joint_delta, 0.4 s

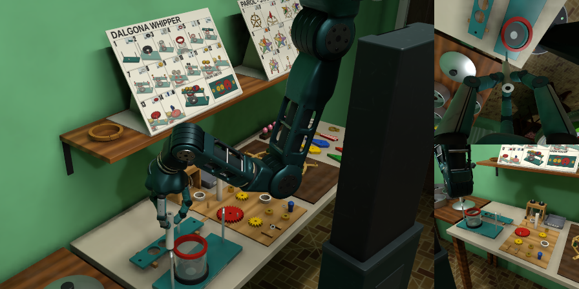R joints -73 8 120 -37 -106 -132, 237 308 1039, 0 0 -100, -99 -14 0, 13, tips 0 -14 152, 14 8 152, -13 8 152. Torso joints 832. Base. Camera -525 797 1698, 68 -57 -45, -64 -77 0

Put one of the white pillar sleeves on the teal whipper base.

R517507481521498494487t501509496i486491492m514495493 B500500500
